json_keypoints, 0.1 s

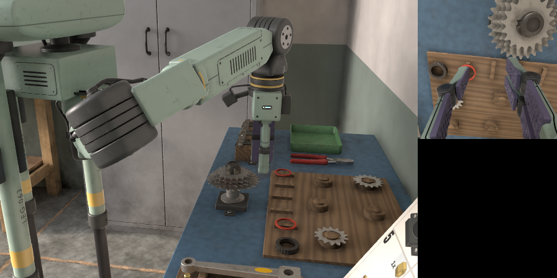R 577 53 130, -1 0 -100, -25 97 1, 49. Base. Camera 733 -738 459, -31 89 -34, 95 32 0
{"arm": {"points": [577.6, 52.1, 250.1, 585.3, 19.3, 129.9, 567.9, 86.0, 130.3]}, "base": [0.0, 0.0, 0.000]}

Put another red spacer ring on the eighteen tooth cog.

{"arm": {"points": [610.4, 32.1, 233.0, 618.1, -1.9, 113.1, 603.6, 65.5, 112.9]}, "base": [-0.1, -0.1, 0.000]}
